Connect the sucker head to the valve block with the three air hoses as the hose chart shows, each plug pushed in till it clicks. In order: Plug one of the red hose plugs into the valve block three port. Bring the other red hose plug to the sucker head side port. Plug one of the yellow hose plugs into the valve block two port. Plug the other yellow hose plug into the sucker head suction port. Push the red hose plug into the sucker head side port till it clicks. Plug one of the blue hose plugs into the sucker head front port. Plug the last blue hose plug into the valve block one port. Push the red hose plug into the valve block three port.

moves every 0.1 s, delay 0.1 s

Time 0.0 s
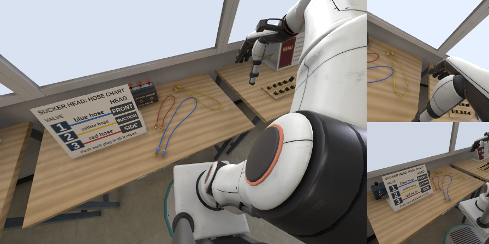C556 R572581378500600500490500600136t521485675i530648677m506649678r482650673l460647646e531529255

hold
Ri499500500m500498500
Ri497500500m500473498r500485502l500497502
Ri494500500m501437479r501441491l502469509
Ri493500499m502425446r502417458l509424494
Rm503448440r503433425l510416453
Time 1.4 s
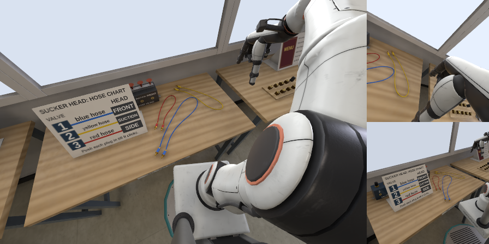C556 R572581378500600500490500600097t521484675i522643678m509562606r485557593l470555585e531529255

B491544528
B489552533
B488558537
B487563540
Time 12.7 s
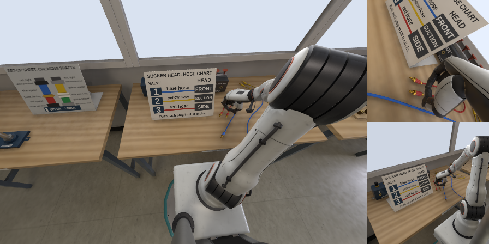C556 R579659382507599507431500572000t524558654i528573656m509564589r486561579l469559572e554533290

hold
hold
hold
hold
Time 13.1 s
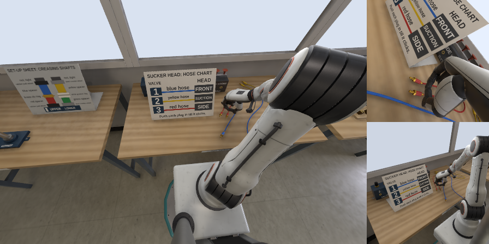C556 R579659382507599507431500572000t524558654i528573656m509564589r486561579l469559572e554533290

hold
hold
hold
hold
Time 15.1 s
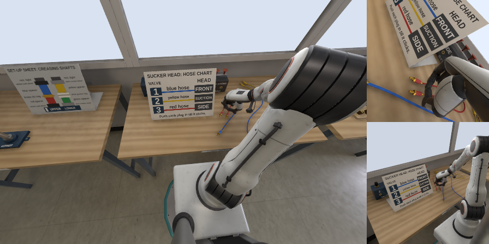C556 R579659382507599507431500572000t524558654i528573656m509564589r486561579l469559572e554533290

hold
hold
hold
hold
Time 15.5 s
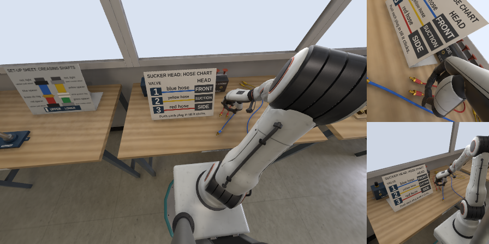C556 R579659382507599507431500572000t524558654i528573656m509564589r486561579l469559572e554533290

hold
hold
hold
hold
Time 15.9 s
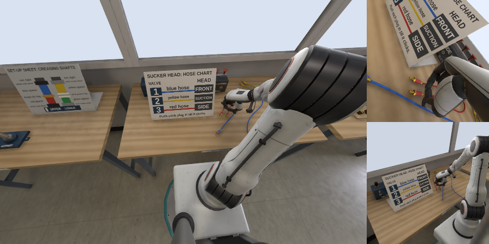C556 R579659382507599507431500572000t524558654i528573656m509564589r486561579l469559572e554533290

hold
hold
hold
hold
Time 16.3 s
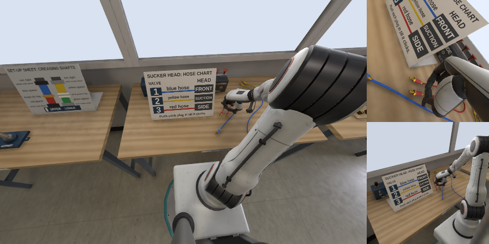C556 R579659382507599507431500572000t524558654i528573656m509564589r486561579l469559572e554533290

hold
hold
hold
hold
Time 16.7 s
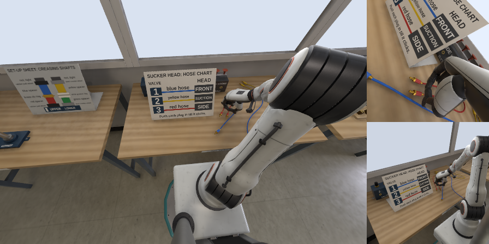C556 R579659382507599507431500572000t524558654i528573656m509564589r486561579l469559572e554533290

hold
hold
hold
hold
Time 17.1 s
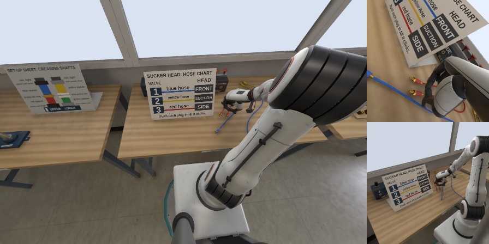C556 R579659382507599507431500572000t524558654i528573656m509564589r486561579l469559572e554533290

hold
hold
hold
hold
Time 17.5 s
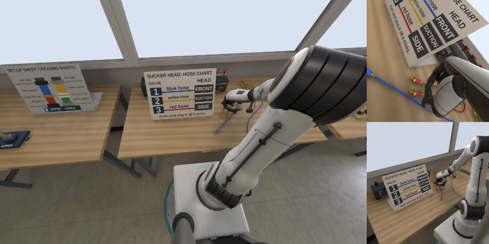C556 R579659382507599507431500572000t524558654i528573656m509564589r486561579l469559572e554533290

hold
hold
hold
hold
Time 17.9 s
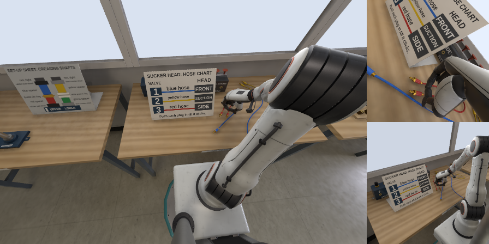C556 R579659382507599507431500572000t524558654i528573656m509564589r486561579l469559572e554533290

hold
hold
hold
R495499500496501501500t503512493i502488492m500500501r500500501l500500501
R489500501491501502500t501501498i500500497m500498507r500497504l502497503
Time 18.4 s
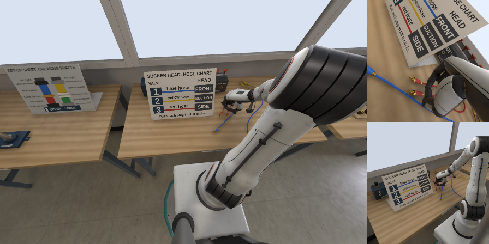C556 R579659382507599507431500572000t524558654i528573656m509564589r486561579l469559572e554533290

R485501502487501503500t500488500i498514500m500497509r500499507l502496507
R485503503484502504500t500483502i498518501m500499510r500498508l501497510
R487504503483503504500
R490506502483503504500m500500503r500500503
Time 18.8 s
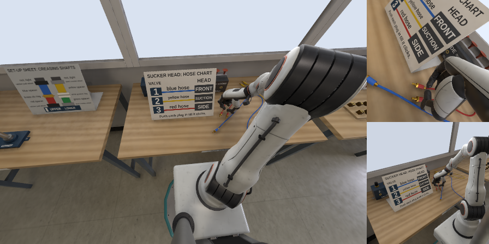C556 R573660382503599489432510573004t524548654i525585656m509561598r486559587l470555580e554535295

R494509501486502503500t500498500m499500505r500500503l500500502
R496511501490502503500r500500503
R497512500495501502500r500500503
R499512500r500499502
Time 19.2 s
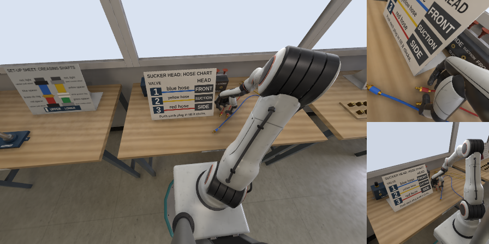C556 R570664382497595468434523572014t524541655i525592657m509561604r486558591l470555584e557540305

R500510499
R499507500
R495503502502501501500
R491501505503502502500
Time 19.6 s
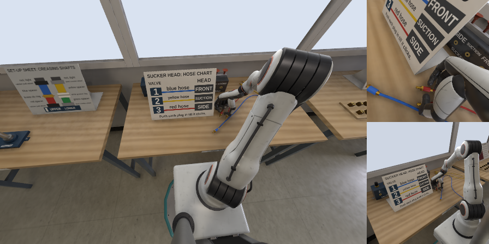C556 R569668382497594466434523571014t524541655i525592657m508562605r486557593l470555584e559541308

R490501506506502505500i499501500
R490502507509503507500
R491502507511503509500
R492502506510502508500
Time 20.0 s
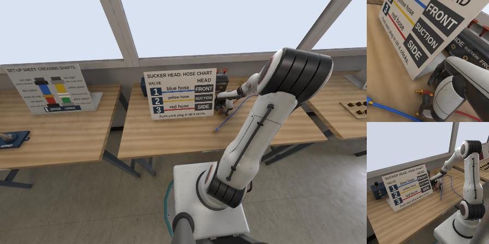C556 R565669386489596474435513575014t524541655i524592656m508562605r486557593l470555584e559541308

R495503503506502505500
R498504501
R500503500501500501500
R500503499
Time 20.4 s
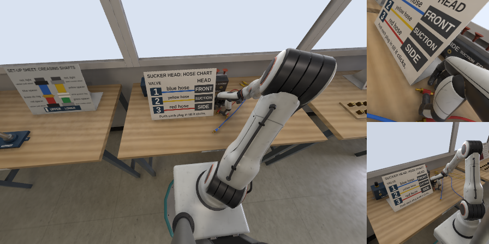C556 R562670388481597484437501577014t525541654i524592656m508562605r486557593l470555584e560542308

hold
Rt499501501
Rt499503501i500498501
R500503499500497500500t499505501i500496501
R501504499500494500500
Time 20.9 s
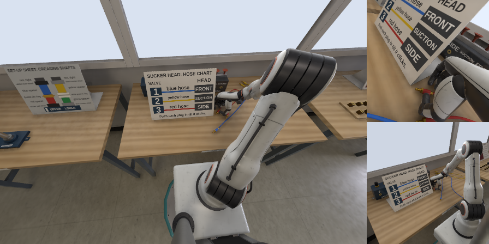C556 R562670388481597485436500577013t525542654i524591656m508562605r486557593l470555584e561542308

R502504499499492500500i501495500
R502504499499492500500t499501500i500495500
R501504498500495500500t499501500i500495500
Rt499502501i500496501
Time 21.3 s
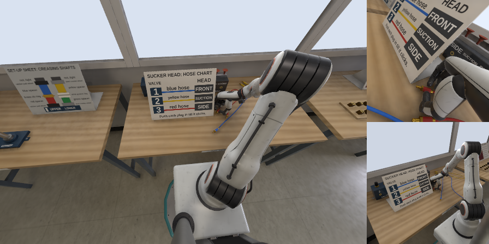C556 R563670389482597483429500571005t525547654i525586656m508561605r486557593l470555584e562544310

Rt499502501i500496501
R501503499t499503501i500496501
R501500500t499503501i500496501
R502498501500500499500t499499500i500500501
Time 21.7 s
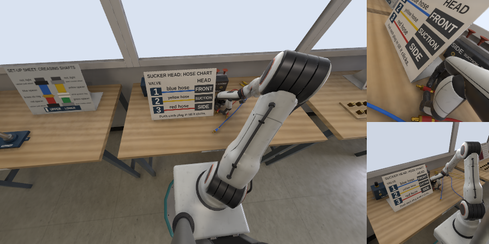C556 R563670389483597483428500570001t525549654i526582656m509561605r486557593l470555584e562544311

R506498506502501497500t500504498i501495497m500500499r500500499l501501499
R509498512504503495500t501511494i502489493m500500496r500500496l501501496
R510498515507504493500t501513494i502487493m500500495
R510498515510505490500t501510496i502490495m500500495r500500496l501501496
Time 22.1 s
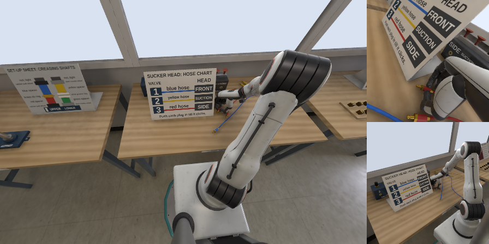C556 R565670391486598486430500571000t525551653i526580656m509561603r486557592l470556583e562543310

R509498514511505489500t501511495i502490494m500500496r500500496l501501496
R507498514511505489500t502513494i502488493m500500496r500500496
R506499513510505489500t502514494m500500496r500501496l500501497
R505499512509506489500t502515494i503485493m500500496r499501496l500501497
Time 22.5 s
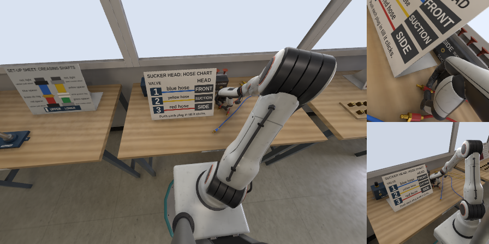C556 R570670399500600500435500576000t525551653i526579655m509562597r486557586l470557578e558540306

R504499509508505490500m500500496r499501496l500501497
R503499507506504491500m500501496r499501497l500501497
R502496505504503494500
R501492505502503498500t502515493i502485491m500502498r500502498l500501498
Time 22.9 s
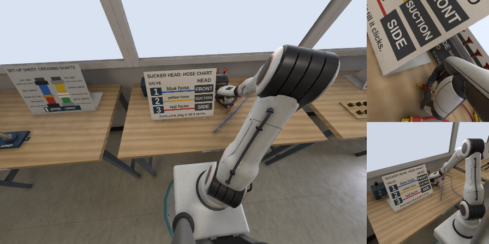C556 R573669405514599510441500581000t525552653i527579656m509562592r486558582l469558574e554538303

R502488504501503500500t502513494i502487492m500502498
R502483505500504500500t501509496i501491495m500501498r500502498l500501499
R502478505500505501500t501506498i501494497r499502498
R501477505499504501500t501507497i500493496r499501499
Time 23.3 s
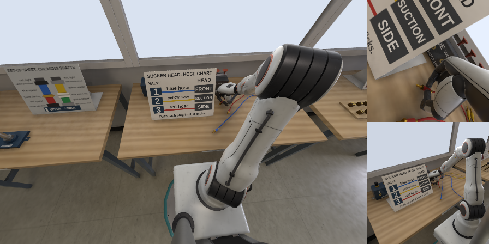C556 R574664407516598510445500584000t525552654i527579656m509564589r486560579l469560572e553536301

R501485503t501506498i501494497
R500495501500501500500
hold
Rt501507497m500500501
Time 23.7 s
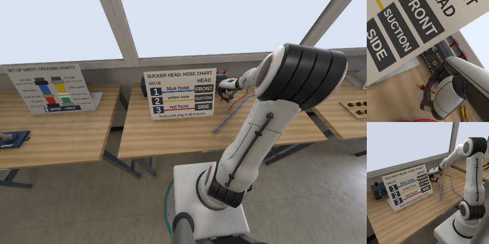C556 R574658408515598509449500586000t525551654i526579656m509564588r485561579l468560572e552535299

R500497500
R499490503500502501500
R499482507500504502500
R499475511499505502500
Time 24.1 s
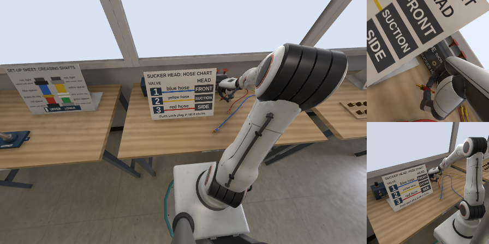C556 R574657409515598509450500587000t525551654i526579656m509564589r485561579l468560572e551535298

R498470513499506503500
R497464516499507503500t501508497i501493496
R496461517499508503500t501507497
R495459517499509503500
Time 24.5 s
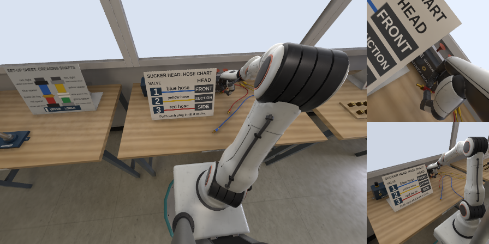C556 R573645415511599506458499591000t525551654i526579656m509564589r485561579l468560572e550534297

R494460516499509502500
R491458517499508502500t502509496i502491495
R487455517499509502500t502511495i502490494
R482452516499509502500t501513494i502488493
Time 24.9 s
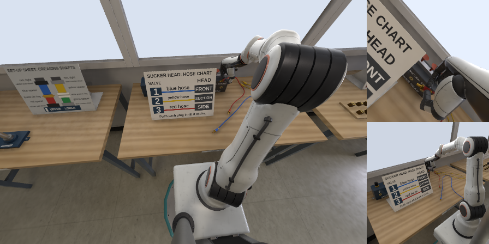C556 R570627423508600503470499595000t525551654i526579656m509564589r485561579l468560572e548534296

R477454513499509502500t502514494i503487493
R473459510499508502500t502515493i503485492
R470465507499507501500
R468473504499506501500t502516492i502484491
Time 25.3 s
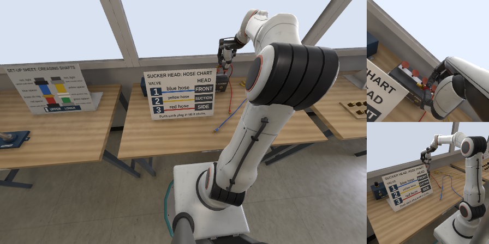C556 R560608429505600500483501599000t526552654i527579656m509564589r485561579l468560572e544533296

R467481501499505501500
R465489500499505501500
R461493499499505501500
R458496498499505500500
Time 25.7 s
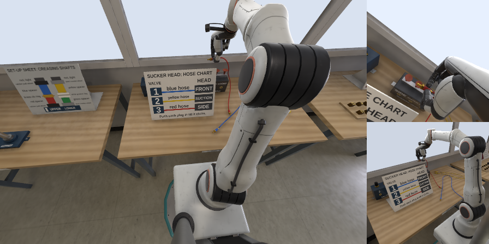C556 R546599430503600498492502600000t526552654i526579656m509564589r485561579l468560572e540533295

R456497497499505500500
R455499497499505501500
R457501497500504501500
R457502496501504501500
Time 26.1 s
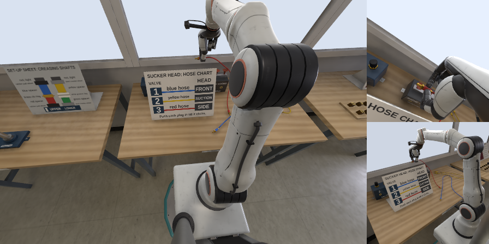C556 R527598429502600496501504600000t526552654i526579656m509564589r485561579l468560572e536533295

R457501495501505501500
R458501495501504501500
R460502496501504501500
R464502496501504501500
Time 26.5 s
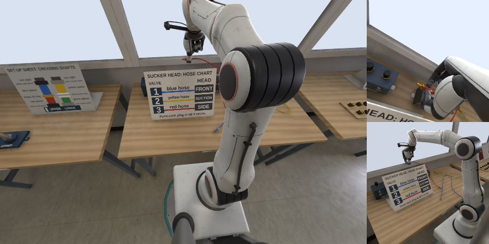C556 R508599428501600498507502600000t526552654i526579656m509564589r485561579l468560572e531533295

R470501496501503501500
R478501497501502501500
R485500498
R492499498501501500500
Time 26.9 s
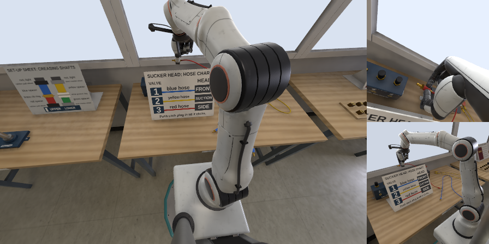C556 R494601427500600499513501599000t526552654i526579656m509564589r485561579l468560572e528534296

Rt502514493i503485492
Rt501510496i502490495m500500499
Rt501507498i501493497r500501499
Rr500501500
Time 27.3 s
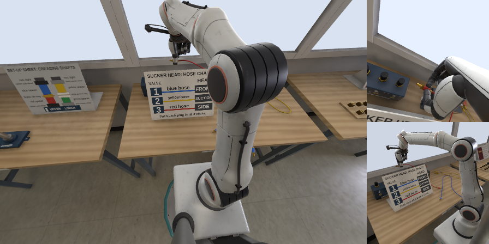C556 R492601427500600500514500599000t526552654i526579657m509564589r485561579l468560572e527534296

Rt501507497i501492496
hold
R502498498
hold
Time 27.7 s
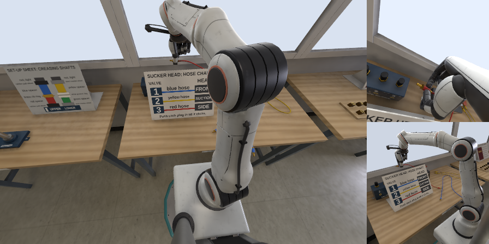C556 R492601427500600500513500599000t526551655i526579657m509564588r485561579l468560572e527534296

hold
hold
R501499499
hold
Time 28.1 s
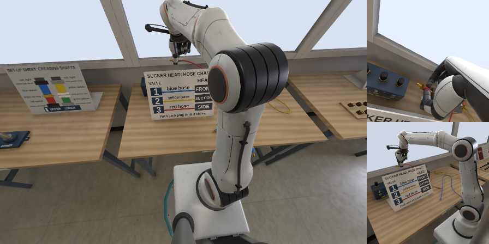C556 R492601427500600500513500599000t526551655i526579657m509564588r485561579l468560572e527533295

hold
hold
hold
hold
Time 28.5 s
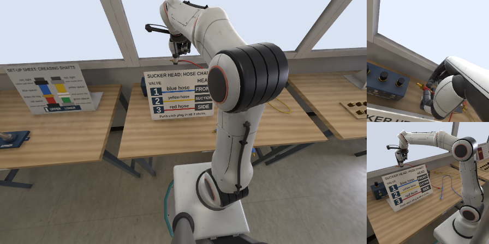C556 R492601427500600500513500599000t526551655i526579657m509564588r485561579l468560572e527534295

hold
hold
hold
hold
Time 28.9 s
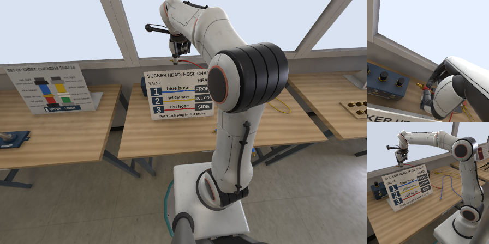C556 R492601427500600500513500599000t526551655i526579657m509564588r485561579l468560572e527534295

hold
hold
hold
hold
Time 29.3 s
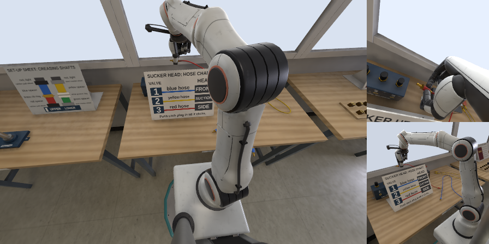C556 R492601427500600500513500599000t526551655i526579657m509564588r485561579l468560572e527534295

hold
R498502501498503501500
R495505503496506501500
R492509505493509501500
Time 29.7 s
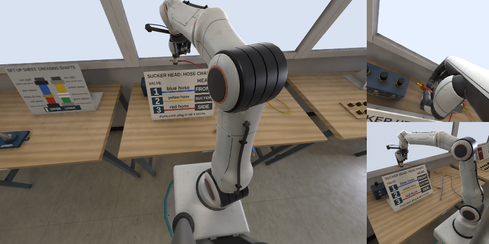C556 R492601427499600499515501599000t526551655i526579657m509564588r485561579l468560572e527534297

R490511505491511502500t501509496i502491495m500500501
R489515505490513502500t501511495i502489494
R489518503490515501500t502513494i503487493
R490519500489515501500t502514493i503486492
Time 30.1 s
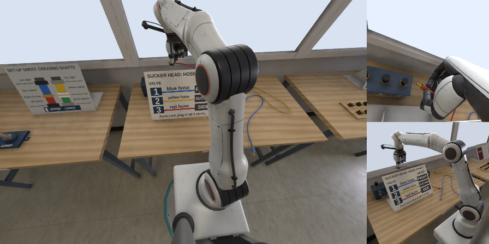C556 R487606429496599487531514594000t526552654i526579657m509564589r485561579l468560572e522540307

R491519497489515501500t502516492i503484491
R493520495488515501500i502484490
R495520493488515501500
R498521492488515501500
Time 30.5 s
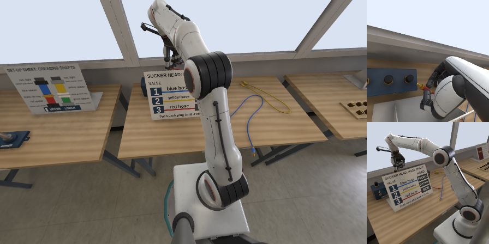C556 R483615428489596473551529581000t526552654i526579657m509564589r485561579l468560572e516549319

R500520491488515501500
R502520491489515501500
R504520490489515501500
R506520489488515501500
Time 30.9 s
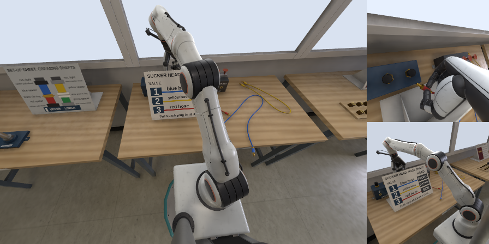C556 R481624424480590461568541561000t526552654i526579657m509564589r485561579l468560572e513558328

R506520490489515500500
R505519490490515500500
R503519489490514500500
R501517489491513499500
